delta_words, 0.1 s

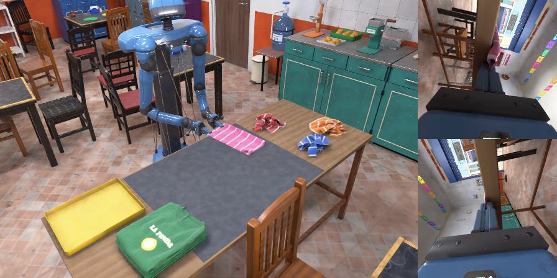R -35 1179 1830, 76 0 -65, 0 100 0, 2. L 49 1178 1900, 50 0 -87, 0 -100 0, 6. Base. Camera 1981, -2 56 83, 100 3 0

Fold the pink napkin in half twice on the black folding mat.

R tipaway 0 close 2 L right 0 close 6 B500500500
